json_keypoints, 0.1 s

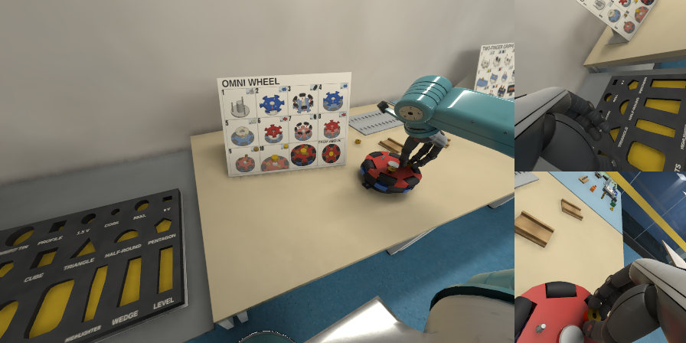R 361 -582 89, -1 -4 -100, -30 -95 4, 13, tips 15 33 124, 23 62 125, 6 60 125. L 363 361 173, 0 0 -100, -82 58 0, 31, tips 15 -24 125, 24 -70 126, 6 -70 125. Base. Head -23 44. Camera 185 -31 419, 66 -27 -70, -38 -92 0
{"right": {"points": [362.1, -577.4, 208.9, 366.1, -565.9, 88.4, 356.2, -597.4, 89.6], "thumb": [14.7, 32.7, 124.1], "index": [23.3, 61.9, 125.0], "middle": [5.8, 59.6, 124.9]}, "left": {"points": [362.7, 360.8, 292.6, 341.7, 375.7, 172.6, 383.6, 346.1, 172.5], "thumb": [15.0, -23.7, 124.8], "index": [24.3, -69.9, 125.8], "middle": [6.3, -70.1, 125.0]}, "base": [0.0, 0.0, 0.000], "head": [-0.394, 0.773]}

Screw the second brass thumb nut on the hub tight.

{"right": {"points": [363.2, -577.9, 209.5, 364.6, -572.3, 89.2, 358.4, -591.7, 90.0], "thumb": [16.2, 42.9, 120.7], "index": [22.5, 58.5, 124.0], "middle": [5.8, 54.7, 122.5]}, "left": {"points": [362.8, 360.6, 292.6, 341.8, 375.5, 172.7, 383.7, 345.9, 172.6], "thumb": [14.9, -23.8, 124.8], "middle": [6.2, -69.2, 124.9]}, "base": [0.0, 0.1, 0.000], "head": [-0.391, 0.773]}
